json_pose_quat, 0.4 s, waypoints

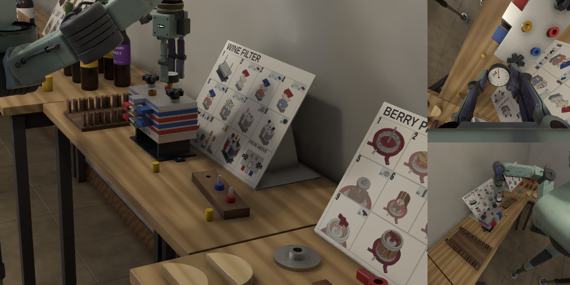R 593 84 237, 0 0 -100, 47 88 0, 42. Base. Camera 664 -1549 655, 2 94 -34, 100 -1 3
{"arm": {"position": [0.593, 0.084, 0.237], "rotation": [0.001, 0.241, 0.971, 0.002], "gripper": 0.042}, "base": [0.000, 0.000, 0.000]}

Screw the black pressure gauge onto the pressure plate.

{"arm": {"position": [0.550, 0.171, 0.229], "rotation": [0.001, 0.236, 0.972, 0.001], "gripper": 0.033}}
